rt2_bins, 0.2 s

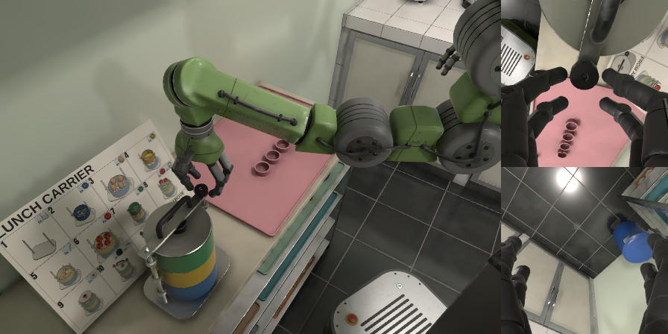R 409 -397 201, 0 0 -100, 42 91 0, 126, tips 18 -74 147, 18 74 147, -18 74 147, -18 -74 147. L 367 557 245, 0 0 -100, 78 63 0, 35, tips 18 25 146, 18 -26 146, -18 -26 147, -18 26 147. Base. Camera -148 760 859, 59 -37 -72, -53 -85 0

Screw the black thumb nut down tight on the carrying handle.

0 128 128 128 128 128 128 0 128 128 128 128 128 128 128 128 128 128 128 128 127 128 128 128 128 128 203 128 126 128 128 130 128 128 130 128 128 126 128 128 128 128
